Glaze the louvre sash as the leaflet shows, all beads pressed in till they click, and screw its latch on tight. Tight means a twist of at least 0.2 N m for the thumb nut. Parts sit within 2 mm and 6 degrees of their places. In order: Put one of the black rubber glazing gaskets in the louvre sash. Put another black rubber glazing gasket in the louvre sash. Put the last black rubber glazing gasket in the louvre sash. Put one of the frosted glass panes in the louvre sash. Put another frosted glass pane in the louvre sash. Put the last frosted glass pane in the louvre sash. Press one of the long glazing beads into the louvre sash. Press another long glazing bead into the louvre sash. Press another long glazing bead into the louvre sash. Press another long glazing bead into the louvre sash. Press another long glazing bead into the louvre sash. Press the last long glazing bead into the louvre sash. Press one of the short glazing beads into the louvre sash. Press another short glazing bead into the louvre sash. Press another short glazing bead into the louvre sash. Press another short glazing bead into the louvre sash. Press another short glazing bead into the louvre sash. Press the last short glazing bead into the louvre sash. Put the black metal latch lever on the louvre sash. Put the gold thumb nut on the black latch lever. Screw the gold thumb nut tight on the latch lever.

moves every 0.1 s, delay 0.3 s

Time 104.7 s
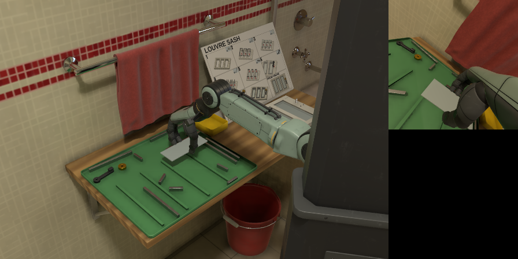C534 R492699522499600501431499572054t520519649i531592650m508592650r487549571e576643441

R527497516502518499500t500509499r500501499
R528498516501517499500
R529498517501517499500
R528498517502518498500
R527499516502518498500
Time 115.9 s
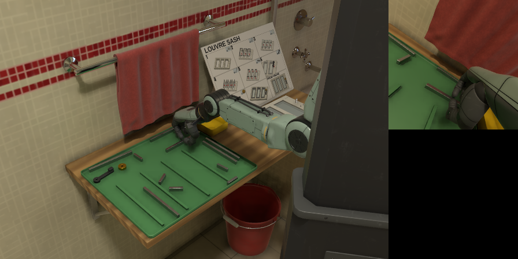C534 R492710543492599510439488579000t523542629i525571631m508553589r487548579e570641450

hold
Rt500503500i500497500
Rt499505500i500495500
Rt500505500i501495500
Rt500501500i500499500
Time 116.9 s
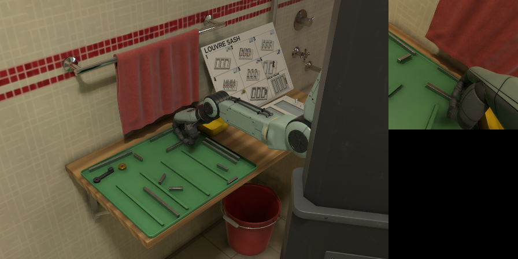C534 R492711543492599510440487579000t522545629i524567631m508552589r487548579e570641450

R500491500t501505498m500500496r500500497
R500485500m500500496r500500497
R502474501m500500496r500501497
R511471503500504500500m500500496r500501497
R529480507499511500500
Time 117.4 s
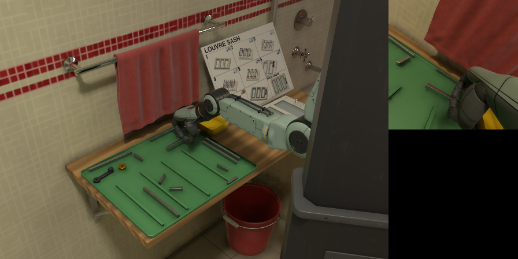C534 R492708543492599510440487579000t522545628i525567631m508553582r487548573e571641450

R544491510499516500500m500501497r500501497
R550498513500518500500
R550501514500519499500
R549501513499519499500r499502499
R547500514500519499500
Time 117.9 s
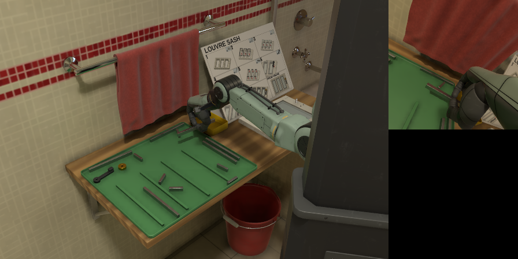C534 R506697546493599511455487588000t522545628i525567631m508553576r487550569e575642446

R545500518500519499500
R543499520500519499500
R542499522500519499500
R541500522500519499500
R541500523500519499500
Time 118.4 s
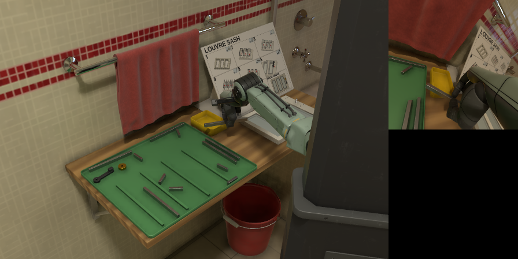C534 R532697554497599511488488599000t522545628i525567631m508554576r486552567e580643442

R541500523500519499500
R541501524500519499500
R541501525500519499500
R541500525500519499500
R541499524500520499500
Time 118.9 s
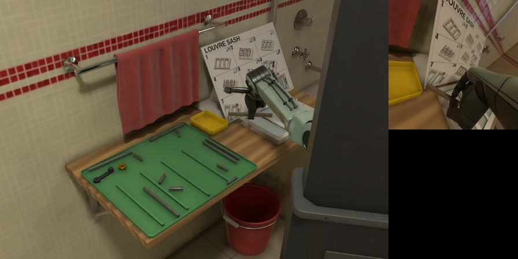C534 R555697566501599511523489597000t522545628i525567631m508554576r486552567e580642448

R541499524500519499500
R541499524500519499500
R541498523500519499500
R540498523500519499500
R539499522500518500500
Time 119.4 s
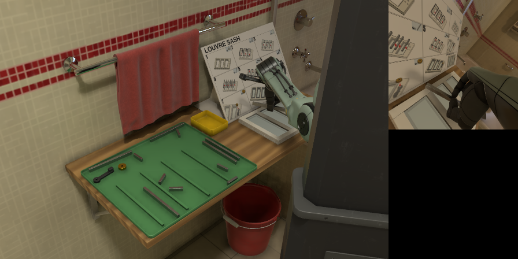C534 R577697579505599509556490582000t522545628i525567631m508554576r486552567e579639461

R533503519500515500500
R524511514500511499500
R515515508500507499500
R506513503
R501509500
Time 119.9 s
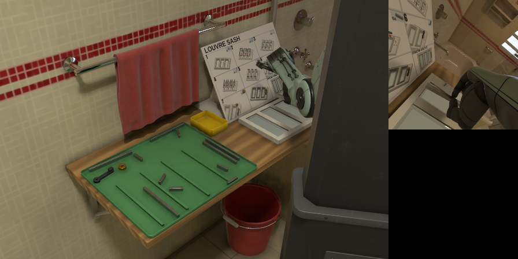C534 R597698590507600507579491561000t522545628i525567631m508554576r486552567e581631479

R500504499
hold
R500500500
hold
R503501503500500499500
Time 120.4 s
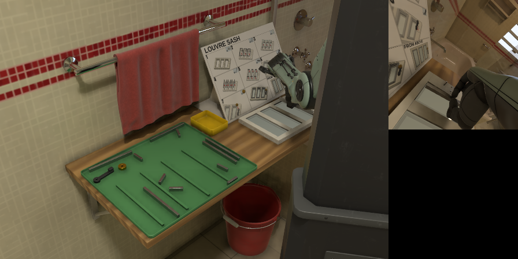C534 R600703591508600506581490557000t522545628i525567631m508554576r486552567e581629484

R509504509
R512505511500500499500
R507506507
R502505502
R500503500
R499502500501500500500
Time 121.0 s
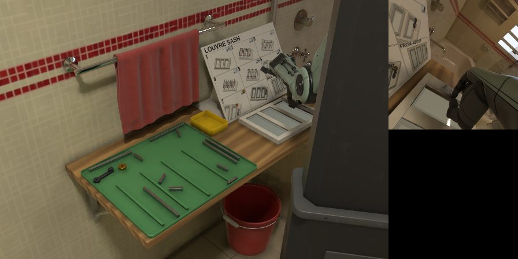C534 R603705594509599506581489557000t522545628i525567631m508554576r486552567e582626488

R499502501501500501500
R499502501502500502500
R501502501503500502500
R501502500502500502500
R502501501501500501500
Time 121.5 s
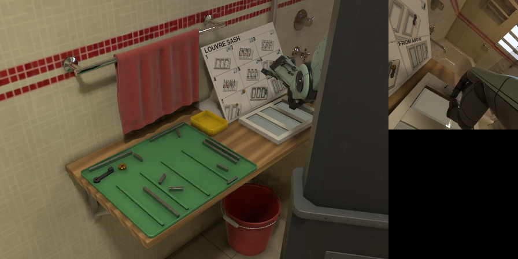C534 R603707595508599507581489557000t522545628i525567631m508554576r486552567e582625490

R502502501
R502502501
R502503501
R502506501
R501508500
